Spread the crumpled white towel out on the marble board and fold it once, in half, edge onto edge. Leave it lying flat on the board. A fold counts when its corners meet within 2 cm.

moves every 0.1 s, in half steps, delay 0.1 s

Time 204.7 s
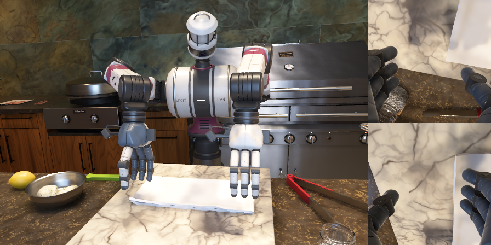C514 R461582425494597478524523594084t500448645i523550647m500550647r477550647e439521513 L530582410495598479523521595085t500552645i523451647m500450647r477450647e558512497

R493472517504502499500t500479500i500520500m500515501r500520500 L513472515502498499500t500521499i500479499m500485500r500484500
R490462525506504498500t500479500i500520500m500520500r500520500 L517462522504498499500t500521500i500480500m500480500r500480500
R487454530506504498500i500513499 L524452530506498498500t500515499i500487499
R485448540506504495500i500506499 L527448537507496496500
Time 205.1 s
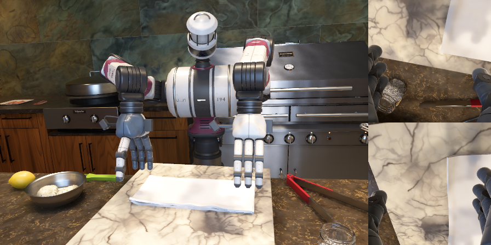C514 R459575429495598481526520594123t500429646i523571647m500569647r477571647e437517515 L534576414496598481522520595123t500571646i523429647m500431647r477431647e560507500

R486448547507504496500 L530448543509496498500r500498500
R485454550507506496500i500501500 L530456543509496498500
R487462552507506496500 L533464543509494498500
R488466556507508496500 L532468546509492498500
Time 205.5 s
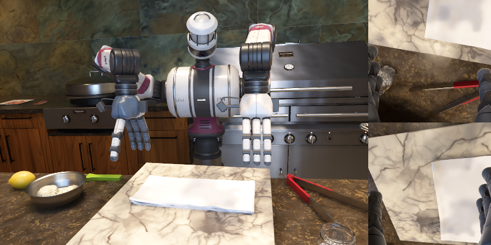C514 R456565440497599485530515594126t500424645i523574647m500574647r477574647e430510521 L540565423498599486520514597126t500576645i523426647m500426647r477426647e563496506

R488468559509508498500 L532470552509492498500e527458537
R489468563509508498500 L535472555507492499500
R491470566509510498500 L535476555507490499500
R490470567509510498500 L533476559507490499500
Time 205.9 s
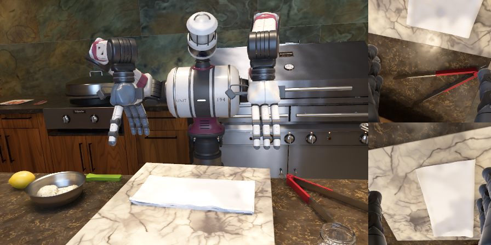C514 R454558453499600490536509593126t500424645i523574647m500574647r477574647e422503529 L548559434500600491514509599126t500576645i523426646m500426647r477426647e569487514

R490474570507510499500 L533480562508490501500
R492478573507510499500 L536482562508488501500
R492484576509510498500 L536486562507488499500
R492486573509510498500 L533488562507490499500
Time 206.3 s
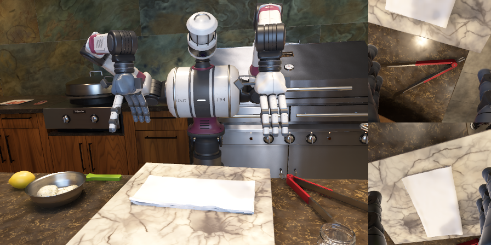C514 R452553468499600495543505590126t500424645i523574647m500574647r477574647e414498538 L555555447500600495505505600126t500576645i523426646m500426647r477426647e573478523

R494490566507510499500 L529490554507492499500
R496494554506508500500 L523494544507494499500
R497498540504504499500 L516498531504496499500
R497500524504502499500 L510500520503496500500
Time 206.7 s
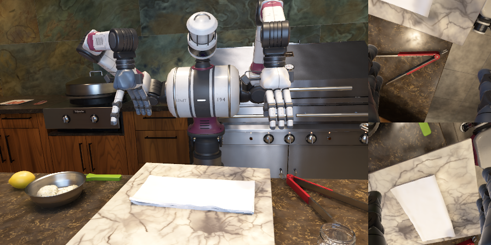C514 R451551482499600499549502587126t500424645i523574647m500574647r477574647e408495547 L561553458500600500500500600126t500576645i523426646m500426647r477426647e577473532

R498500513 L505500512
L503500503
hold
hold
